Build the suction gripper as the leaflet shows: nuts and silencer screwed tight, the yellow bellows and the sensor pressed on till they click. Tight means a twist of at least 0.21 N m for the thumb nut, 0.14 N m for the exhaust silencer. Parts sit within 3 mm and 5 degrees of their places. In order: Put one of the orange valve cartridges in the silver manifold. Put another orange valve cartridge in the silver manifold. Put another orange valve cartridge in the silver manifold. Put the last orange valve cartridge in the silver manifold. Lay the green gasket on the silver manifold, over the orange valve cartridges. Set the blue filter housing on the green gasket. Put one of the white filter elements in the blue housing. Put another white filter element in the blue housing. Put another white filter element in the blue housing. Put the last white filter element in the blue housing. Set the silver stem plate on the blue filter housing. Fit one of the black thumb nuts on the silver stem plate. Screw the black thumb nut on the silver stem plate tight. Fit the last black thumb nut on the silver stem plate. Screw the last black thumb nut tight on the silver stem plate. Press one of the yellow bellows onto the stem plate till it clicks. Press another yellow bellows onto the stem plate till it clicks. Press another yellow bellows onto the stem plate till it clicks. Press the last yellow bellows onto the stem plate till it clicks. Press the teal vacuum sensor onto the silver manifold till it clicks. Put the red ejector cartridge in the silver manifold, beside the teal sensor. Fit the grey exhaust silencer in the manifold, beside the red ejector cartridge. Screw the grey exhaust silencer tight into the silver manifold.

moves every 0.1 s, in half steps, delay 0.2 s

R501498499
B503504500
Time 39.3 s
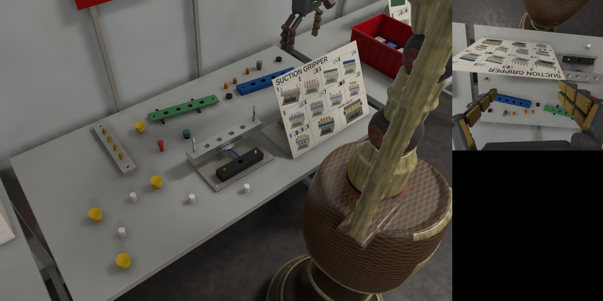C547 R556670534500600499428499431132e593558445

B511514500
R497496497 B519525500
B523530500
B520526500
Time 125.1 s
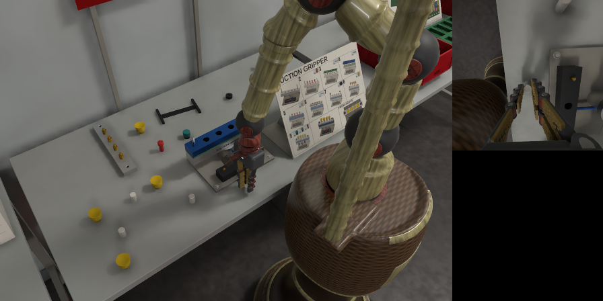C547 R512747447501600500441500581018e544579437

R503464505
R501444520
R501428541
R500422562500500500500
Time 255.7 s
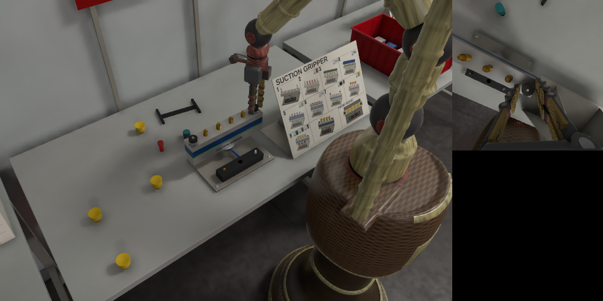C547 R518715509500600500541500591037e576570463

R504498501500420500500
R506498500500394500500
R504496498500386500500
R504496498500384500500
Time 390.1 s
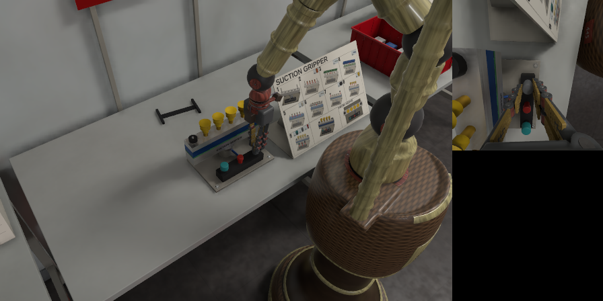C547 R520736482500600499561500421024e567575459

R504496501499614501500
R504496501499614501500
R503496500500614500500
R503496500499614499500
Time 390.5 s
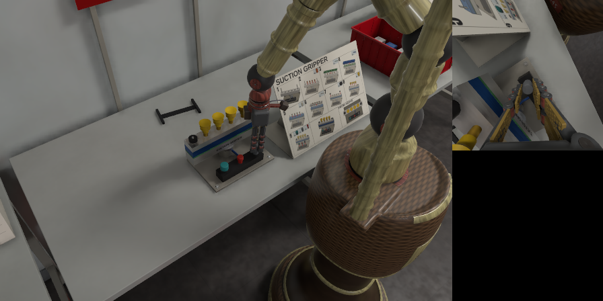C547 R520736482499600499491499400024e567575459

R503496500497616500500
R503496500499616501500
R504496498499614501500
R504496498499614501500
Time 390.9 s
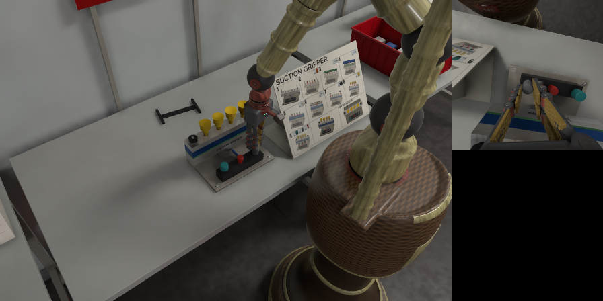C547 R520736482500600500421500439024e567575459

R504496498497614500500
R503496497497614500500
R503496497500614500500
R503496497500614500500
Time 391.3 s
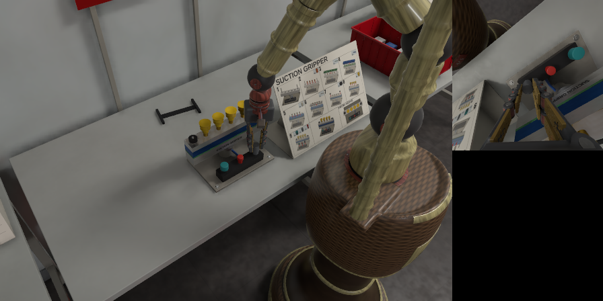C547 R520736482500600499401500515024e566575459

R501496499499616501500
R501496499497616500500
R501496499497614500500
R501496499500614500500
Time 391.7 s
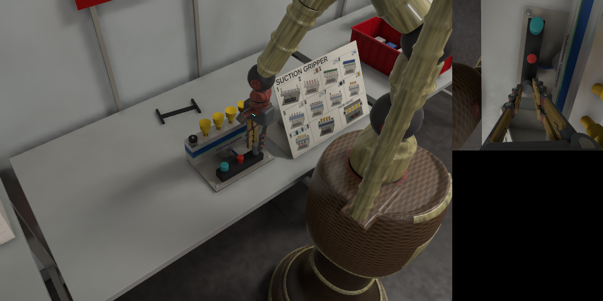C547 R520736482500600499444500583024e566575459

R501496499500614500500
R501496499499594501500
R501496499499552501500
hold
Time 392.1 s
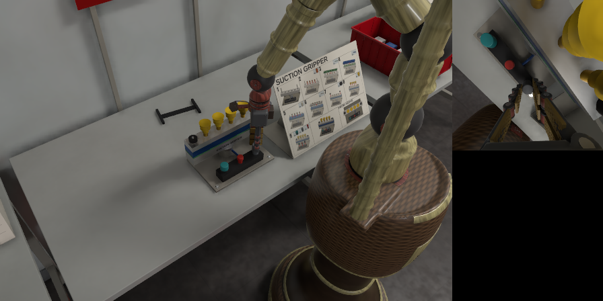C547 R520736482500600500517500599024e566575459

hold
hold
R500496500499500501510
R500496500499500501508
hold
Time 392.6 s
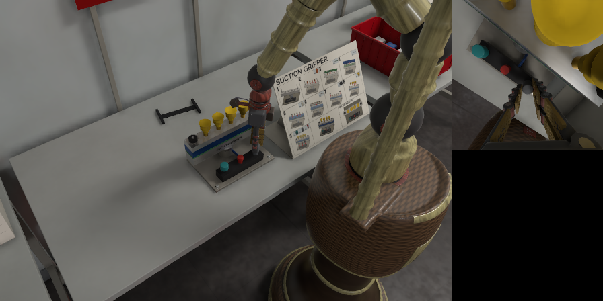C547 R520736482500600500524500597024e566575459

hold
R503498500
hold
R504498498500478500500
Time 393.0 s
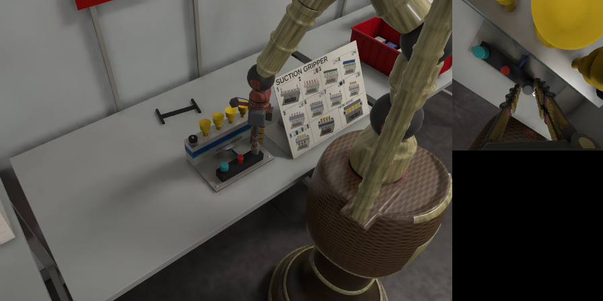C547 R520736482499600499524501597032e566575459

R504496498500436500500
R503496500500402500500
R504496501501388501500
R504498501501386501500
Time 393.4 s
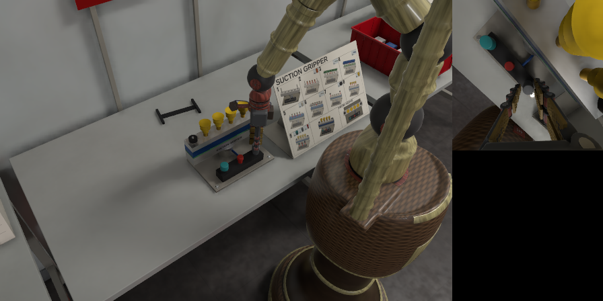C547 R520736482499600499486501599032e566575459

R503498500501386501500
R503496500500386500500
R503496500500386500500
R503496503501386501500
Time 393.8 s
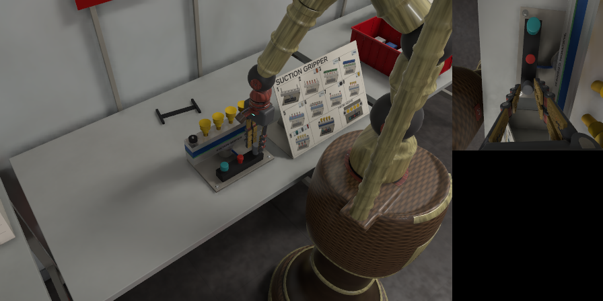C547 R520736482499600499418500557032e566575459

R504498501501386501500
R503498500500384500500
R503498500500384500500
R501496501501386501500
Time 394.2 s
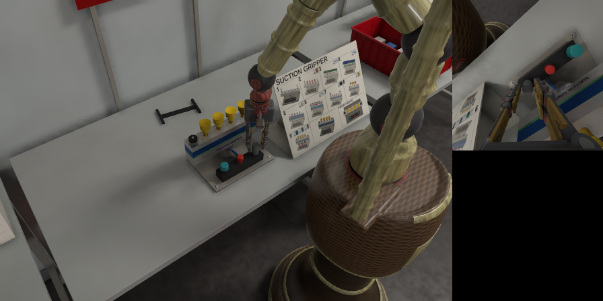C547 R520736482499600499402499479032e567575459

R503496500501386501500
R503496500501386501500
R503498500500386500500
R501498501501386501500
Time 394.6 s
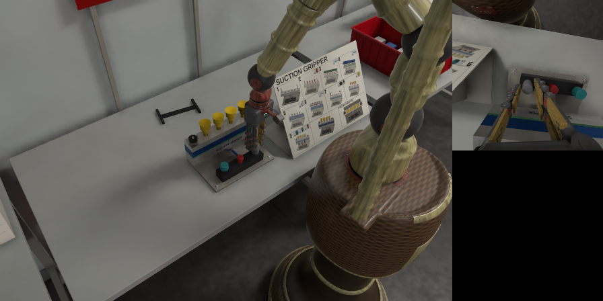C547 R520736482499600499448499415032e567575459

R501498501501386501500
R503496500501386501500
R503496497503386500500
R501496499503406500500
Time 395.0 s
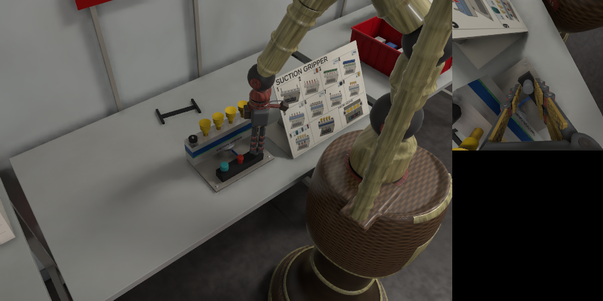C547 R520736482499600499526499404032e567576459

R503498500500448500500
hold
hold
hold
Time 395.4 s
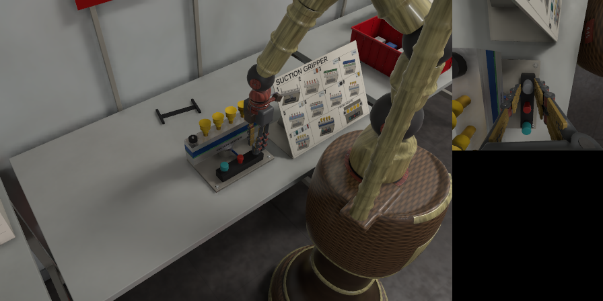C547 R520736482500600499565500424032e567576459

R503496500500500500488
hold
hold
hold
hold
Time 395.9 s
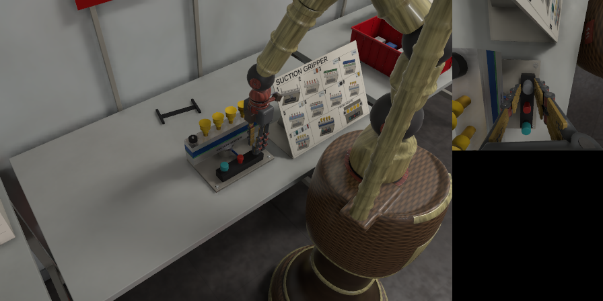C547 R520736482500600499565499424029e567576459

hold
R501498501501522501500
R501498501500564500496
R501498501500598500500
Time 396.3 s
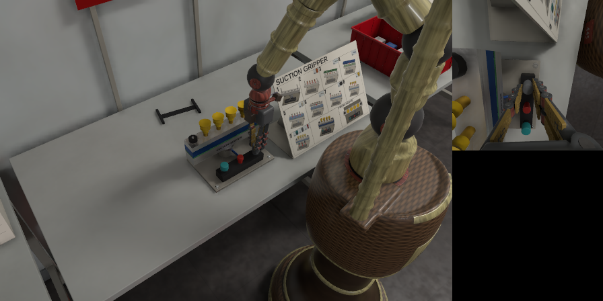C547 R520736482500600499561500421024e567576459

R503498500500612500500
R503498500500616500500
R503498500499616501500
R503498500499614501500
